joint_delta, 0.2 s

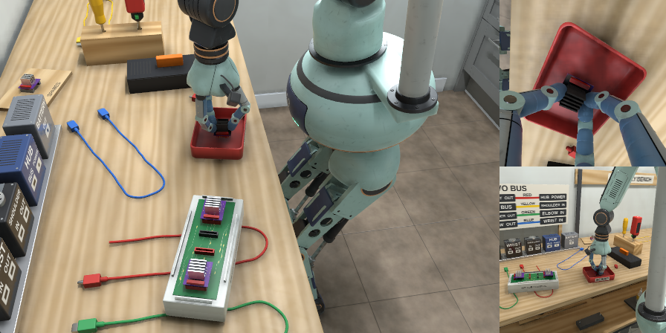R joints -26 14 140 -11 20 50, 260 136 886, 0 0 -100, 97 -25 0, 15, tips 0 -29 145, 5 7 147, -5 7 147. Torso joints 271. Base. Camera 333 843 1444, -14 -71 -69, -98 19 0

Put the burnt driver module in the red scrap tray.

R501512500491487509514t500529486i466477465m534476464 B500500500
